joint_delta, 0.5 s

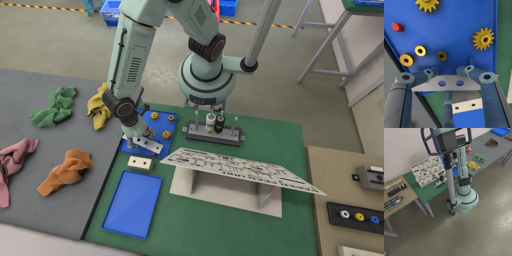R joints 30 18 116 11 37 -83, 353 -212 807, 1 1 -100, 72 70 2, 47, tips 0 -30 146, 26 12 145, -31 18 147. Torso joints 155. Base. Camera 626 71 1484, -47 -11 -88, -18 98 -3

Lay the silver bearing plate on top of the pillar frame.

R500491497497512504488t500499500i500505500m504496499 B500500500
